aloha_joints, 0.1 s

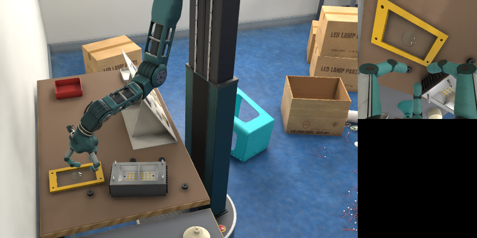R joints -17 14 77 -27 -60 -135, 506 81 91, 0 0 -100, -93 37 0, 47, tips 0 -32 136, 27 16 136, -27 16 136. Torso joints 844. Base. Camera 867 1204 1117, -46 -67 -58, -83 56 0
[-0.288, 0.237, 1.341, -0.475, -1.050, -2.348, 0.32, 0.000, -0.032, 0.136, 0.027, 0.016, 0.136, -0.027, 0.016, 0.136, 0.844, 0.000, 0.000, 0.000]

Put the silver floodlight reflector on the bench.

[-0.443, 0.189, 1.503, -0.545, -1.251, -2.209, 0.32, 0.000, -0.032, 0.136, 0.027, 0.015, 0.136, -0.027, 0.016, 0.136, 0.844, 0.000, 0.000, 0.000]
